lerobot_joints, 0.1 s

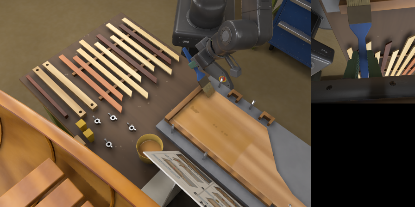R joints -14 30 102 -18 71 -30, 422 -39 125, -27 -38 -88, 81 -59 0, 15. Torso joints 447. Base. Camera 1040 -97 846, -52 -6 -85, -14 99 2
{"j1.pos": -14.5, "j2.pos": 30.0, "j3.pos": 101.9, "j4.pos": -18.3, "j5.pos": 71.2, "j6.pos": -30.0, "grip.pos": 13, "t1.pos": 447.4, "forward.pos": 0.0, "left.pos": 0.0, "turn_left.pos": 0.0}

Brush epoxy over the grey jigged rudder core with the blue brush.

{"j1.pos": -11.3, "j2.pos": 30.9, "j3.pos": 101.0, "j4.pos": -20.0, "j5.pos": 70.9, "j6.pos": -32.3, "grip.pos": 0, "t1.pos": 447.3, "forward.pos": -0.1, "left.pos": -0.1, "turn_left.pos": 0.0}
